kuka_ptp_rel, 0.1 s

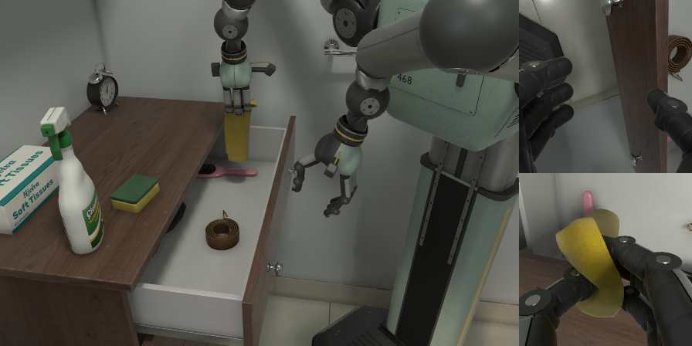R joints -7 128 0 140 -71 20 89, 284 -434 284, -18 -19 -96, 57 78 -26, 4, tips 0 -11 145, 23 -3 145, 0 11 148, -23 2 145. L joints 110 0 -104 131 -65 -13 -20, 324 -83 220, 22 -23 -95, 45 -83 31, 63, tips 0 45 145, 23 -36 147, 0 -36 147, -23 -36 147. Torso joints 770. Camera 844 451 739, -49 -69 -53, -82 58 -1

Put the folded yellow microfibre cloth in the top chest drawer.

R: PTP_REL {A1 -1.78, A2 -0.04, A3 -0.77, A4 -0.18, A5 -0.45, A6 -1.32, A7 2.87}
R: GRIP(0.0)
L: PTP_REL {A1 -3.19, A2 -1.26, A3 -3.17, A4 -1.16, A5 0.95, A6 -5.14, A7 1.34}
L: GRIP(51.8)
L: SET_thumb({thumb_x 0.0, thumb_y -2.7, thumb_z 0.0})
